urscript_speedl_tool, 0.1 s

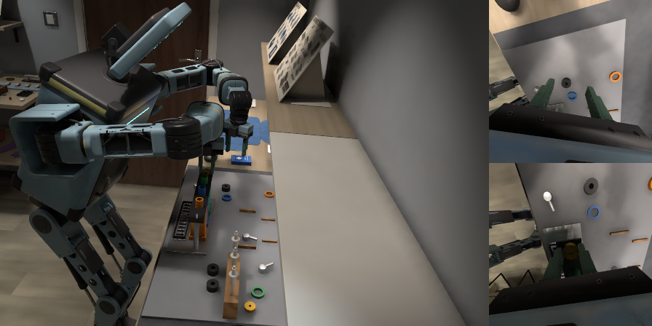R -79 675 1205, 0 100 0, 100 0 5, 29. L 23 670 1363, 0 100 0, 89 0 -45, 60. Base. Camera 831, 4 47 88, 100 -8 0

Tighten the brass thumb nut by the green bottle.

speedl(in_tool([0.000, 0.000, 0.000, 0.00, 0.01, 2.16]), a=5) # right
rq_move(255) # right
speedl(in_tool([0.000, 0.000, 0.000, 0.00, 0.00, 0.00]), a=5) # left
rq_move(116) # left
set_base([0.000, 0.000, 0.00])
